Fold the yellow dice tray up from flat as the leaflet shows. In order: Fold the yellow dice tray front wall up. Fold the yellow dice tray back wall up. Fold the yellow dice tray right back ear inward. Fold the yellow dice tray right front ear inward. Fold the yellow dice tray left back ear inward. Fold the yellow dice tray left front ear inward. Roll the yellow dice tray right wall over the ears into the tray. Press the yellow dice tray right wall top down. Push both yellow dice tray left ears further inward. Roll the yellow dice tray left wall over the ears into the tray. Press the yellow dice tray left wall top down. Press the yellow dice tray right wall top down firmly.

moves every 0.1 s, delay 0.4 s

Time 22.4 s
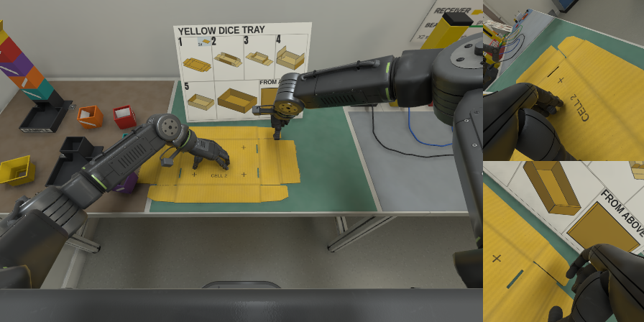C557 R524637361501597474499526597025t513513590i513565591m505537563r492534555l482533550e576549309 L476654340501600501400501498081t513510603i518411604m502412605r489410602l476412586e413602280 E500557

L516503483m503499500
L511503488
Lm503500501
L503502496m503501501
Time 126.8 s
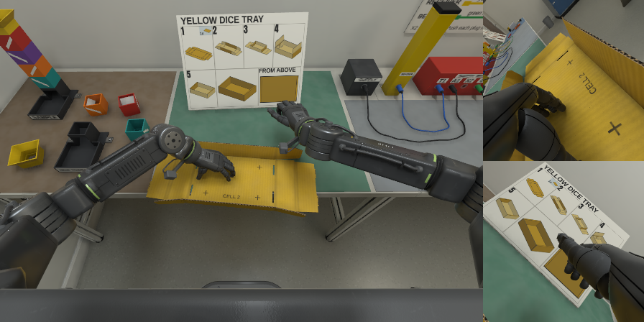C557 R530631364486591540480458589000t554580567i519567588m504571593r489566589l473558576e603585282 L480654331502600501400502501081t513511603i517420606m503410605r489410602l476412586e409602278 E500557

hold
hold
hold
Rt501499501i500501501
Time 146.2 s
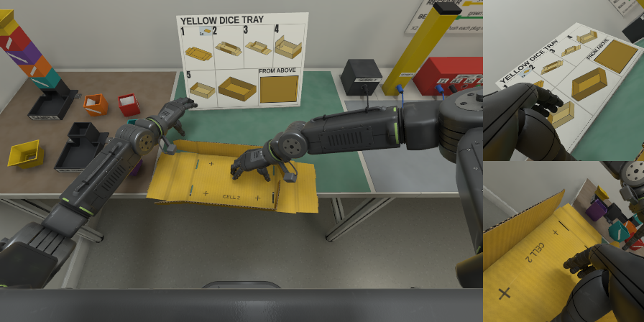C558 R506650328500600500400500509081t513490603i517588605m503590605r490590602l476588586e587565303 L458637373525583550462556426081t513511603i518411604m504410606r489410602l476412586e409609266 E500557

hold
hold
hold
hold
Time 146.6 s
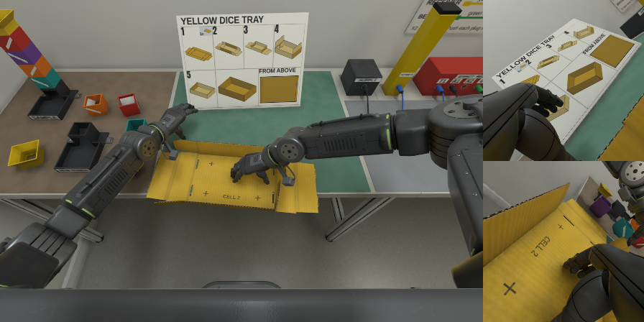C558 R506654328500600500400500509081t513490603i517588605m503590605r490590602l476588586e586568303 L457642373525583550462556426081t513511603i518411604m504410606r489410602l476412586e409609266 E500557

hold
hold
Rt499500500
hold
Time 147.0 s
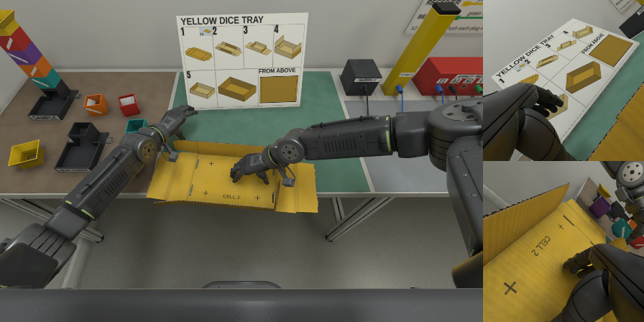C557 R506655328498600501400498509081t513489603i517588605m504590605r490590602l476588586e586569303 L457643373525583550462556426081t513511603i518411604m504410606r489410602l476412586e409609266 E500557

Rm499499501
L499499498
L497499494
L495499489
Rm500499502 L494500485
L494500481
L496500479
L497500478
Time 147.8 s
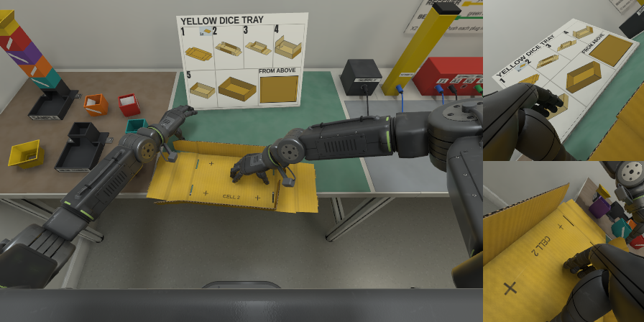C557 R506655328498600501400498509081t513489603i517588605m503590605r490590602l476588586e586569303 L456643372524583551462556426081t513511603i518411604m504410606r489410602l476412586e408609266 E500557

L500500477
Rm499500501 L503500476
L506500476
L509500477t500501500
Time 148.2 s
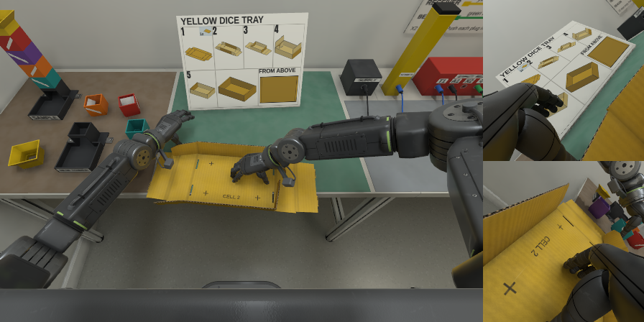C557 R506654328498600501400498509081t513489603i517588605m504590606r490590602l476588586e586569303 L455643366524583550462556426081t513510603i518411604m504410606r489410602l476412586e406610261 E500557

L512500479
L514500481
Rm499500500 L517500483
L518500485
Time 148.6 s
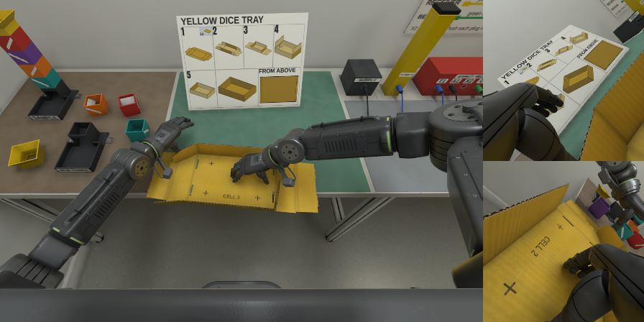C557 R506654328498600501400498509081t512489603i517588605m503590606r490590602l476588586e586569303 L456643359524583550462556426081t513510603i518411604m504410606r489410602l476412586e406612254 E500557

L520500487
L521500489
Rt501500500 L522499492
L522499495
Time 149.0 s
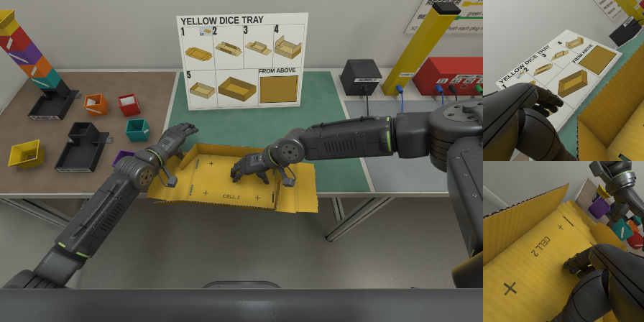C557 R506654328498600501400498509081t512489603i517588605m503590605r490590602l476588586e586569303 L460643353524583550462556426081t512511603i518411604m504410606r489410602l476412586e409616248 E500557

L522499498
L522500501
Rm500499501 L521499503t501500500
Rt500501500 L519499505
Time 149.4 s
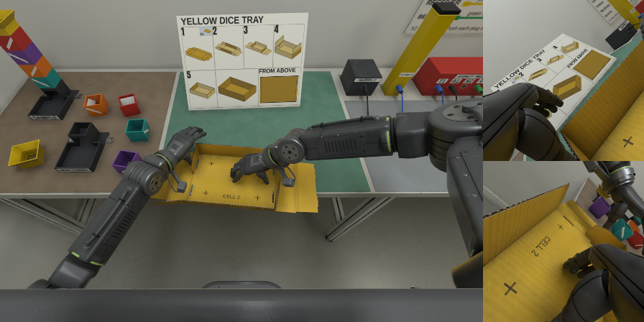C557 R506655328498600501400498509081t513489603i517588605m503590605r490590602l476588586e586569303 L467643350524583550462556426081t512511603i518411604m504410606r489410602l476412586e415619244 E500557

L517500506t502500500
L515500507
L513500507t502499500
L510499506
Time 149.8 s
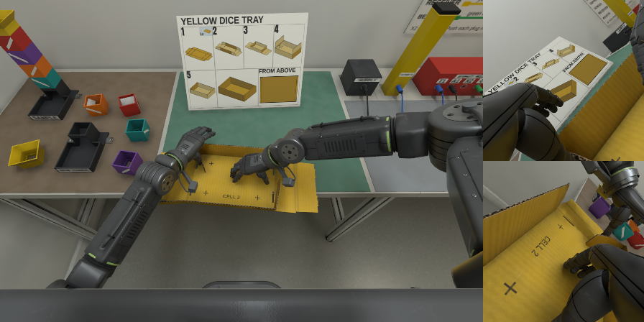C557 R506655328498600501400498509081t513489603i517588605m503590605r490590602l476588586e586569303 L473643351525583551462556426081t512511603i518411604m504410606r489410602l476412586e421622245 E500557

L506500505
Lt501498501
Rm500499502
Lt501500500
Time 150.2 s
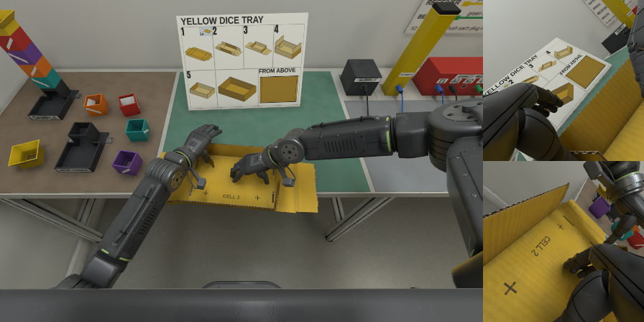C557 R506655328498600501400498509081t513490603i517588605m503590605r490590602l476588586e586569303 L478643353524583550462556426081t513512603i518411604m504410606r489410602l476412586e426623247 E500557

L500499500t500502499
Lt500503498
Lt500503498
L500500500t500502499
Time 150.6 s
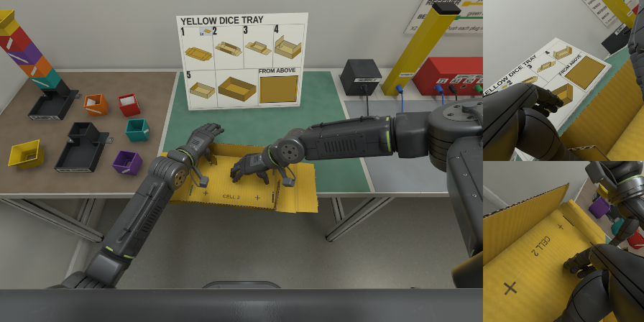C557 R506654328498600501400498509081t513490603i517588605m503590605r490590602l476588586e586569303 L479643354524583550462556426081t513510603i518411604m504410606r489410602l476412586e427624248 E500557

Rm499499500
hold
hold
Lt500499500
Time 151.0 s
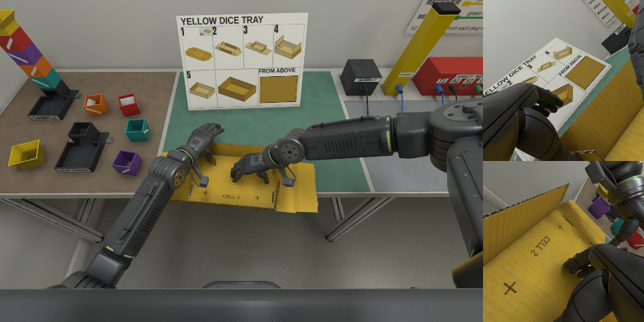C557 R506654328498600501400498509081t513490603i517588605m504590606r490590602l476588586e586569303 L479643354524583550462556426081t513514601i518411604m504410606r489410602l476412586e427624248 E500557

Lt499499500
Rt500499500
hold
hold
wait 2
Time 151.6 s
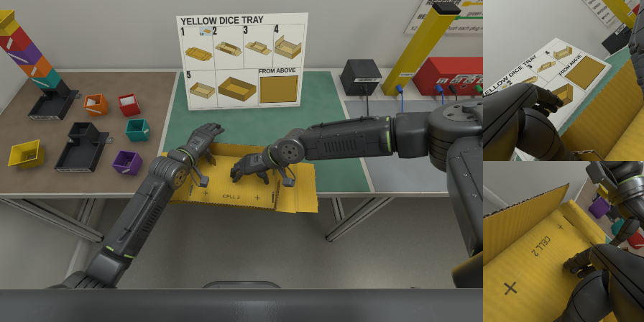C557 R506655328498600501400498509081t513490603i517588605m503590605r490590602l476588586e586569303 L479643354524583550462556426081t513515601i518411604m504410606r489410602l476412586e428624248 E500557

L495500496
Rt500501500 L489500492
L478499488
Rm500498501 L470497487t501500500
L463495492t501498502
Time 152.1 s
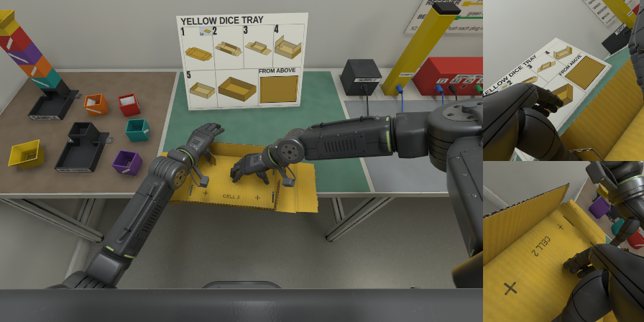C557 R506655328498600501400498509081t513489603i517588605m503590605r490590602l476588586e586569303 L479643354524583550462556426081t512514601i518411604m504410606r489410602l476412586e428624248 E500557

L460493498t501497502
Rt501501500m500498502 L462489503t500497502
Rt501502500 L467484504
L473481494
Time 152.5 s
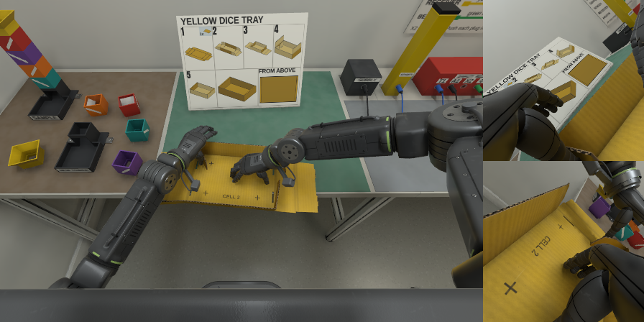C557 R506655328498600501400498509081t513490603i517588605m503590605r490590602l476588586e586569303 L473642351524583551462556426081t512514601i518411604m504410606r489410602l476412586e422623245 E500557

Rt500499500 L478481481
Rt499498500 L483482471
L486483465
L489484463
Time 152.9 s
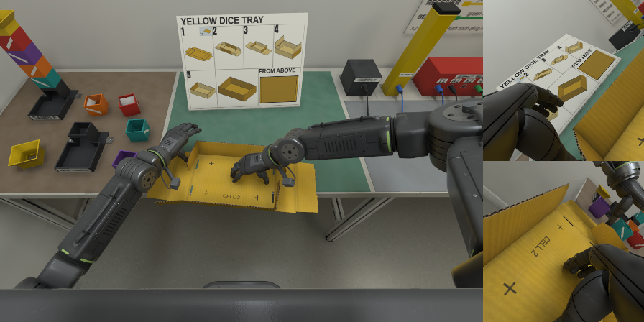C557 R506654328498600501400498509081t513491603i517588605m503590605r490590602l476588586e586569303 L462640351525583551462556426081t513511603i518411604m504410606r489410602l476412586e411618245 E500557

L490486462
Rm500499500 L491488460e488490463
L492490459
L494494458
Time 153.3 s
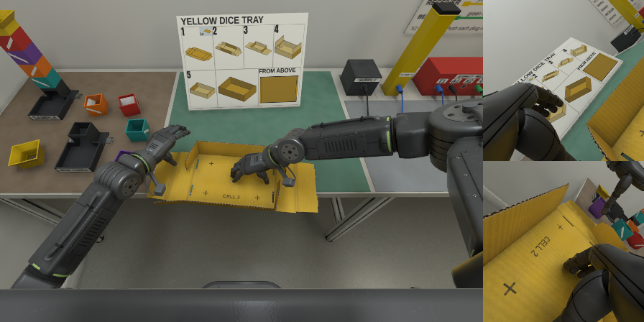C557 R506654328498600501400498509081t513489603i517588605m503589606r490590602l476588586e586569303 L456633343524583551462556426081t513511603i518411604m504410606r489410602l476412586e404614238 E500557

L495497458
L497499458
L498502459
L501509463
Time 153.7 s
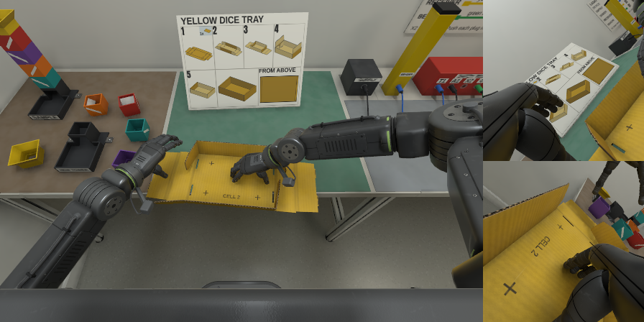C557 R506654328498600501400498509081t513489603i517588605m503590605r490590602l476588586e586569303 L453629330525583551462556426081t513511603i518411604m504410606r489410602l476412586e400610227 E500557

L503517469
L503527479
L501533489
Rm500499502 L499533498
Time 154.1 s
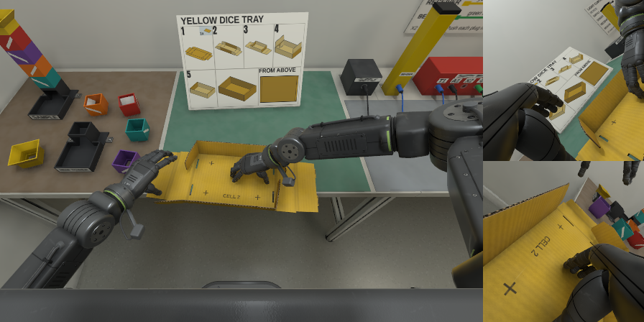C557 R506654329498600501400498509081t513489603i517588605m503590605r490590602l476588586e586569303 L452629319525583551462556426081t513511603i518411604m504410606r489410602l476412586e398606214 E500557

L498527502
L497517503
hold
hold
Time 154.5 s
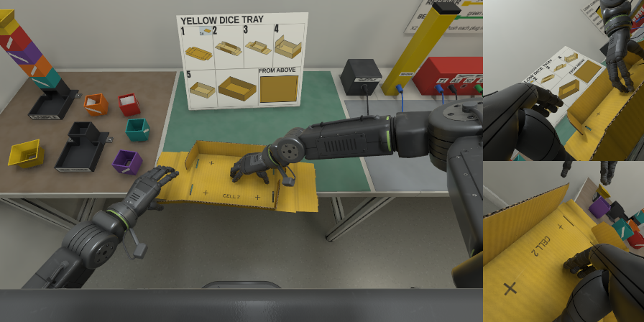C557 R506654329498600501400498509081t513489603i517588605m503590605r490590602l476588586e586569303 L452637312525583551462556426081t513511603i518411604m504410606r489410602l476412586e400604207 E500557

L500501500
hold
Rm499499500
hold
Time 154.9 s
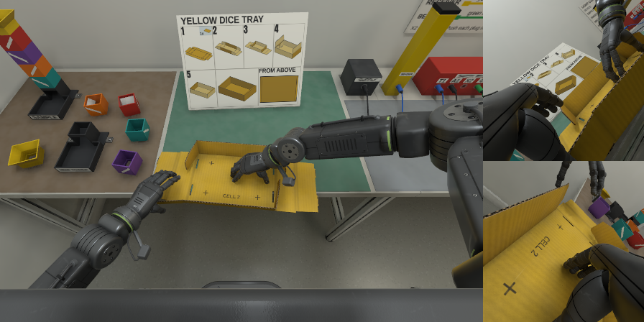C557 R506654329498600501400498509081t513489603i517588605m504590606r490590602l476588586e586569303 L452643312525583551462556426081t513511603i518411604m504410606r489410602l476412586e400604208 E500557

hold
hold
hold
Rm500499501
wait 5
Rt500501500 L499500504
L498500510
L497499515
L497499518
Rt500499500 L498499520
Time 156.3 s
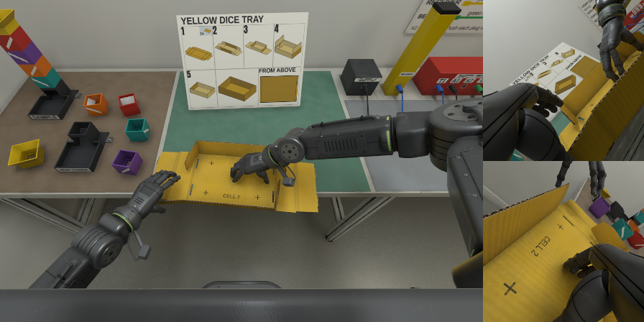C557 R506654329498600501400498509081t513489603i517588605m503590605r490590602l476588586e586569303 L452643312525583550462556426081t513511603i518411604m504410606r489410602l476412586e400604209 E500557

Rm500499502 L500499522
L503499523
L505500523
L508500522
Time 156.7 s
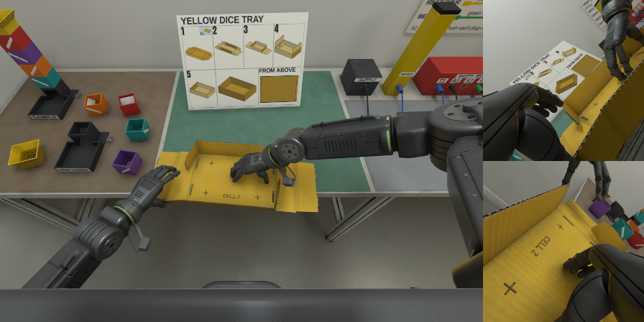C557 R506654329498600501400498509081t513490603i517588605m503590605r490590602l476588586e586569303 L451643317525583550462556426081t513511603i518411604m504410606r489410602l476412586e399605212 E500557

L511500521
Rt500501500 L515499519
Rm500499500 L517499518
L519499515t500498501
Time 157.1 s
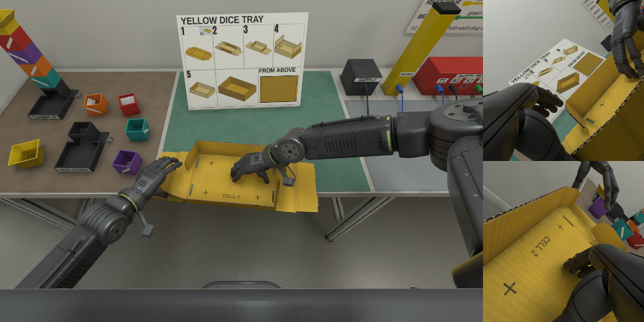C557 R506654329498600501400498509081t513489603i517588605m503590606r490590602l476588586e586569303 L451643323525583550462556426081t513511603i518411604m504410606r489410602l476412586e399608219 E500557

L521499513
L522500510
Rm499499501 L523499507t501498501
L524499504
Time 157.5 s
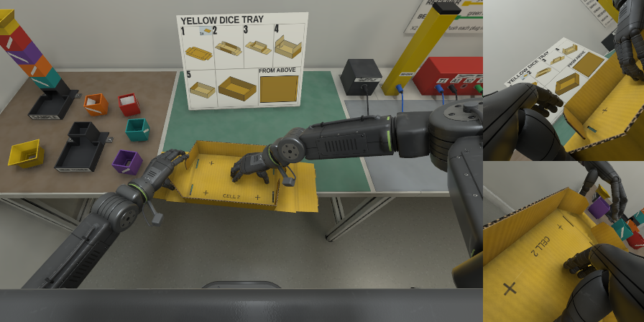C557 R506654329498600501400498509081t513490603i517588605m504590605r490590602l476588586e586569303 L456643330524583550462556426081t512512603i518411604m504410606r489410602l476412586e403612225 E500557

L524499501
L523499497
L521499495
L519500493
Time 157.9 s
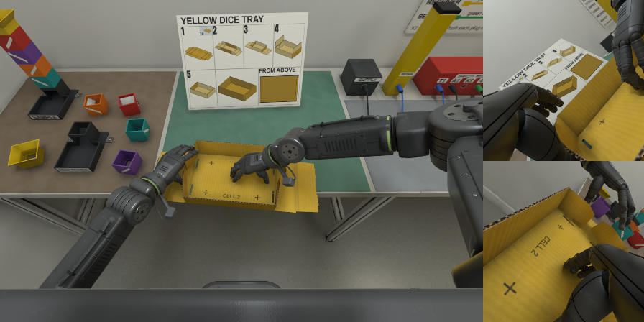C557 R506654328498600501400498509081t513490603i517588605m503590605r490590602l476588586e586569303 L463643334524583550462556426081t512511603i518411604m504410606r489410602l476412586e409617228 E500557

L518500492
L516500491
L513500491
L511500492
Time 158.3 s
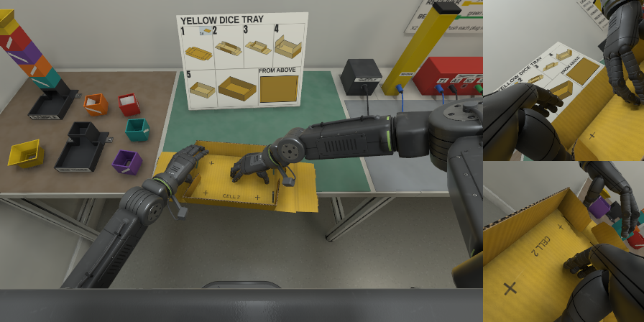C557 R506654328498600501400498509081t513490603i517588605m503590605r490590602l476588586e586569303 L470643333524583550462556426081t513510603i518411604m504410606r489410602l476412586e416620228 E500557

L508500492t501500500
L506501494
L503501495t501501500
L500500499
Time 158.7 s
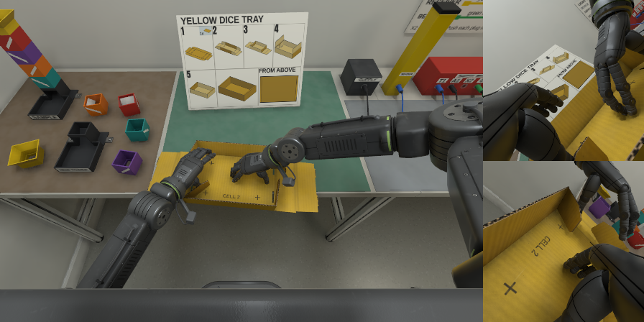C557 R506654328498600501400498509081t513490603i517588605m503590605r490590602l476588586e586569303 L474643331524583550462556426081t513510604i518411604m504410606r489410602l476412586e421622226 E500557

L496500503e499500502
L491499507
L486500510
L481500511t500501500
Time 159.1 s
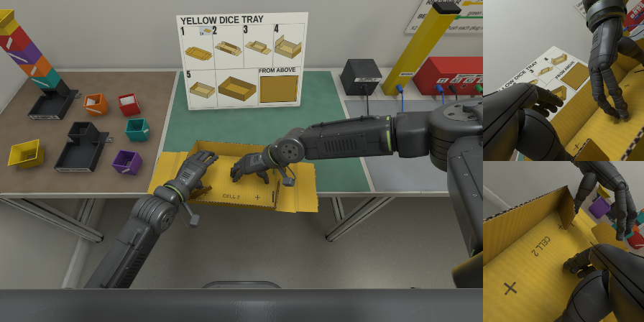C557 R506654328498600501400498509081t513490603i517588605m503590605r490590602l476588586e586569303 L476643329524583550462556426081t513510604i518411604m504410606r489410602l476412586e423623224 E500557

L478499511t499501500
L475497509
L474495506
L475493502
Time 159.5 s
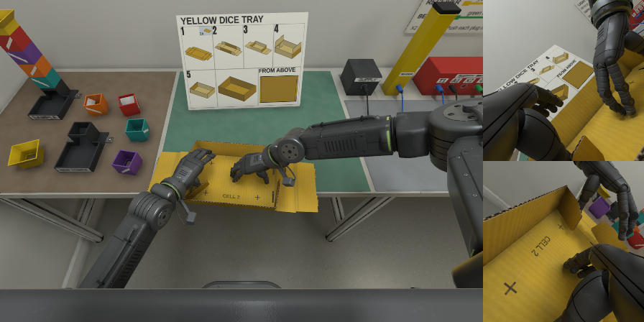C557 R506654328498600501400498509081t513490603i517588605m503590605r490590602l476588586e586569303 L473643331524583550462556426081t513510603i518411604m504410606r489410602l476412586e422622225 E500557

L476491499
Rm500498501 L479489496
Rm500498502 L483485495
L488479497
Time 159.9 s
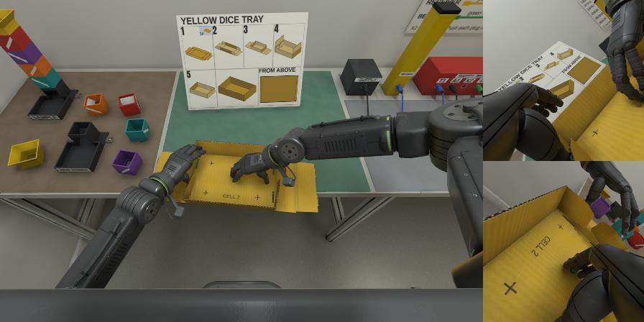C557 R506654328498600501400498509081t513490603i517588605m503590605r490590602l476588586e586569303 L466642334525583550462556426081t512511603i518411604m504410606r489410602l476412586e414620228 E500557

L493474500500501500500
L497473503497504501500
L500475505495508503500
L503480505493511504500
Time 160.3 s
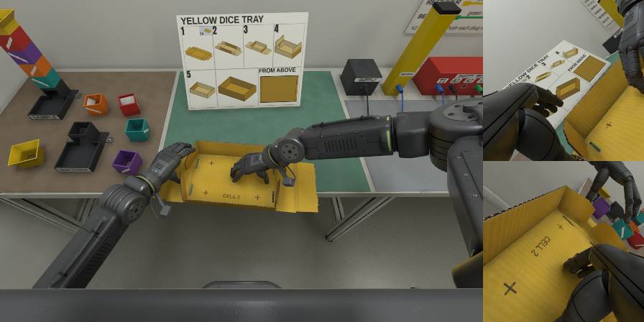C557 R506654328498600501400498509081t513490603i517588605m503590605r490590602l476588586e586569303 L460638333525583550462556426081t512511603i518411604m504410606r489410602l476412586e408616228 E500557

Rm500498500 L505485504493512505500
L505491502
Rm500499500 L503496500497505502500
hold
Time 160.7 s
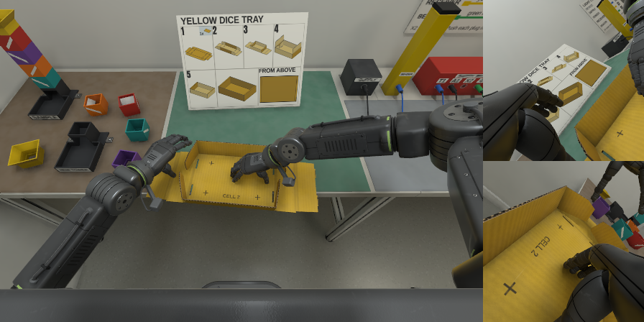C557 R506654329498600501400498509081t513490603i517588605m503590606r490590602l476588586e586569303 L459631334526585547458553427081t512511603i518411604m504410606r489410602l476412586e402613231 E500557

L501499499
hold
hold
hold
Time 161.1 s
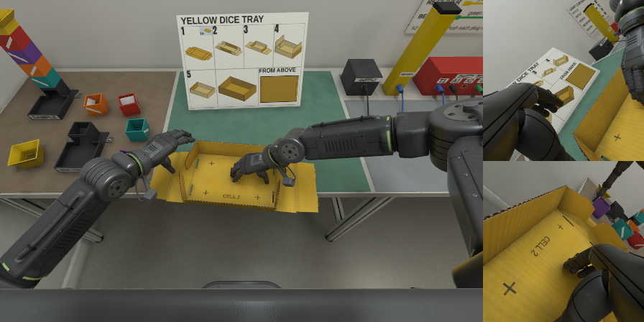C557 R506654328498600501400498509081t513490603i517588605m504590605r490590602l476588586e586569303 L460628334526588540449547428081t512511603i518411604m504410606r489410602l476412586e396608238 E500557

hold
Rm500498502
hold
hold
hold
Rm499499501
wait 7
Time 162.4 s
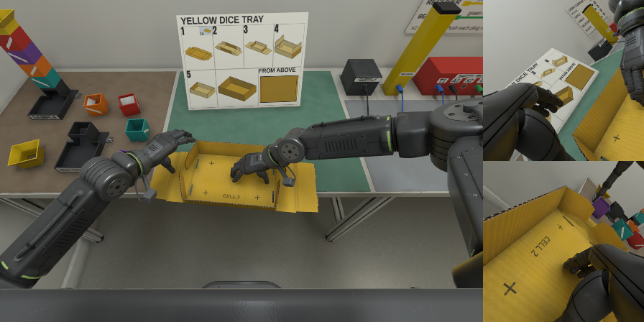C557 R506654328498600501400498509081t513490603i517588605m503590606r490590602l476588586e586569303 L460628334526588539449547428081t512511603i518411604m504410606r489410602l476412586e396607239 E500557

Rm500499500
hold
hold
hold
hold
hold
hold
hold
Rm499498502
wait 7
Rm500499501
hold
hold
hold
hold
Rm500499500
hold
hold
hold
hold
hold
hold
Rm500498502
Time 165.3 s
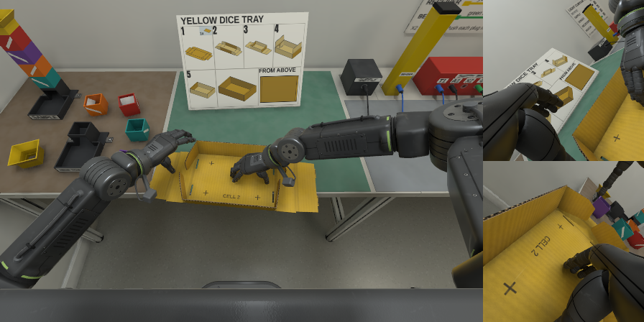C557 R506654328498600501400498509081t513490603i517588605m503590605r490590602l476588586e586569303 L460628334526588539449547428081t512511603i518411604m504410606r489410602l476412586e396607239 E500557

hold
hold
Rm499498501
hold
hold
hold
hold
hold
hold
hold
hold
Rm500498501
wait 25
R501496498500501499500e498492503 L502500499499503501500
R502487498500502500500m500499502 L505500499498506502500
R504473497500504501500 L510500498496510504500
R507461496500506504500m500501500 L514500497495513505500e494490524
R513458492501509507500m500501498 L516500496494515506500
R518461487502512509500e539484478 L517500496493516506500
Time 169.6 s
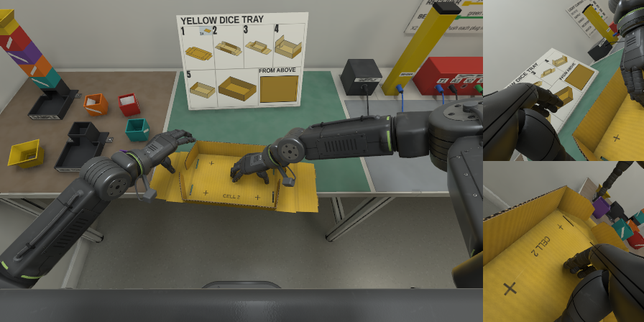C557 R506654328498600501400498509081t513490603i517588605m503590605r490590602l476588586e586569303 L460628334526588539449547428081t512511603i518411604m504410606r489410602l476412586e396607239 E500557

R521465484502514511500 L517501497493517507500
R522469481502514512500 L518502497493517507500
R523479477503515512500 L517502499495517507500
R523489473504515512500 L516503499496518507500
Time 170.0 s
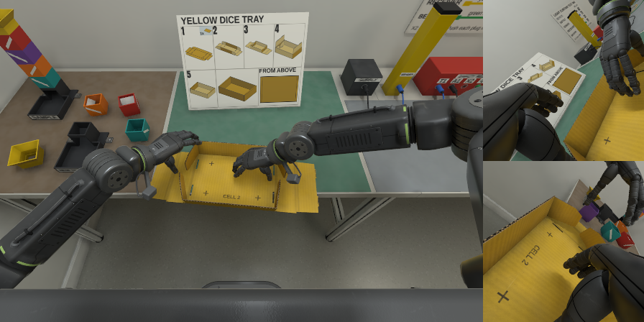C557 R508645327495600502401495515081t513490603i517588605m503589606r490590602l476588586e591561302 L464629333526591531438541433081t512511603i518411604m504410606r489410602l476412586e394604245 E500557

R524496472505516512500 L514503499496518507500
R525500472506516512500 L514503498496518507500
R525502472506516511500 L514503498497518507500
R526503471507516511500 L514503499497517507500
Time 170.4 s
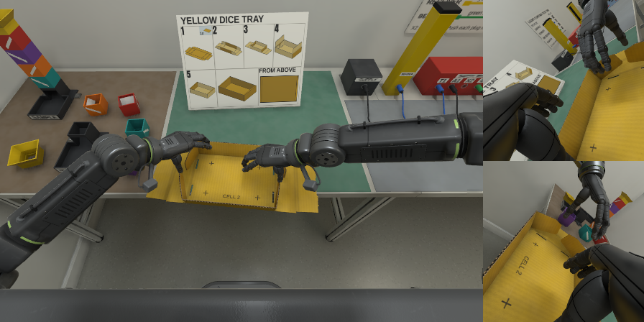C557 R514634323484599506406483529081t513490603i517588605m503590605r490590602l476588586e605561291 L469629332524595520424531443081t512511603i518411604m504410606r489410602l476412586e394602254 E500557

R526503471507516511500 L514504499497517507500
R526504471507515511500 L513504499497517507500
R525509471507514509500 L512504499497516507500
R523516472507512508500 L511505499498515507500
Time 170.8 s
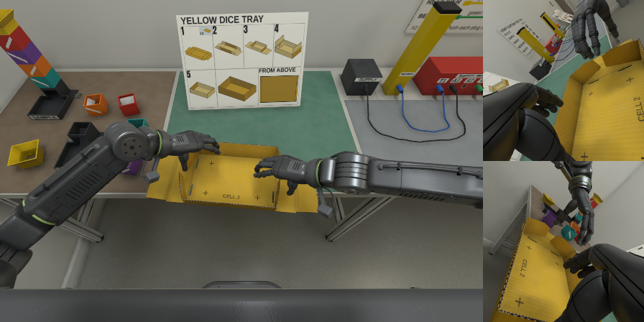C557 R519633316474596513414471542081t513490603i517588605m503590605r490590602l476588586e617572272 L473631332520597513413524456081t512511603i518411604m504410606r489410602l476412586e396601263 E500557

R522521472508511508500 L510506499498514506500
R523525472508511508500 L509510498499514506500
R526528470508512507500 L509514498499515506500
R531531468508514506500 L510517498500516506500e515498517
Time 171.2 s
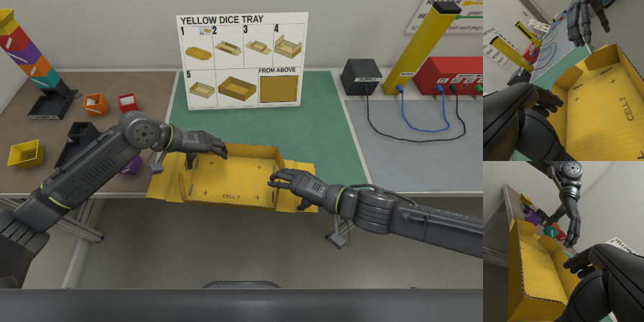C557 R528634307465590526428456554081t513490603i517588605m503590605r490590602l476588586e622579250 L477632332514599505404514474081t512511603i518411604m504410606r489410602l476412586e401600270 E500557

R535534466508515506500 L511519498500516506500e515494520
R533538467509516507500 L510523499500514506500
R527541471509515507500 L507528499500512505500
R516546479510515507500 L504530499
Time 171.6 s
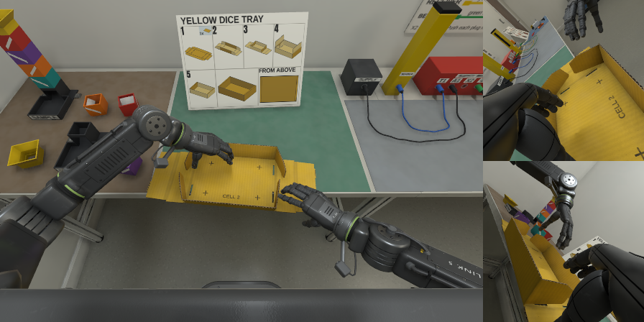C557 R533639299459583538439444557081t513490603i517588605m503590605r490590602l476588586e618589225 L480635331507600502401508490081t512511603i518411604m504410606r489410602l476412586e405600276 E500557

R506551489510514506500 L502529500
R500554497510512506500 L501525499
R498553504509509506500 L500520499
R499544514507506505500e469531529 L500516498
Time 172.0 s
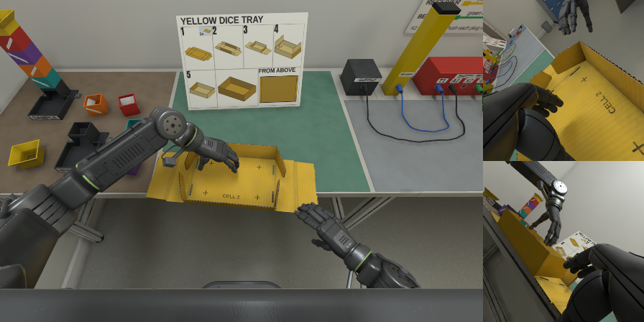C557 R542650291459575552453434559081t513490603i517588605m503590605r490590602l476588586e596599195 L483643331501600501400501506081t512511603i518411604m504410606r489410602l476412586e410600281 E500557

R501534524505503503500 L500512498
R502521528 L500509499
R503511528 L500507499
R503504520
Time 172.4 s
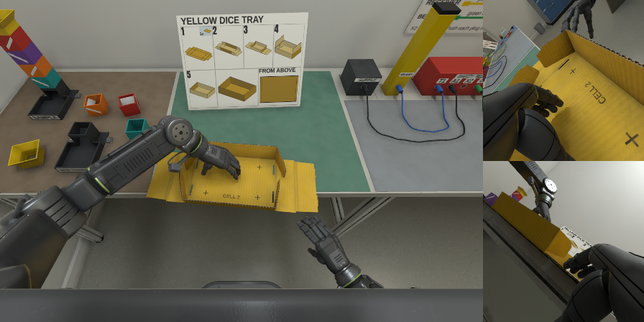C557 R544665290461566565466424556081t513490603i517588605m503590605r490590602l476588586e574610192 L484651332500600501400500509081t512511603i518411604m504410606r489410602l476412586e413602281 E500557

Lm499500500
hold
hold
R500500500 L500504499m499500501
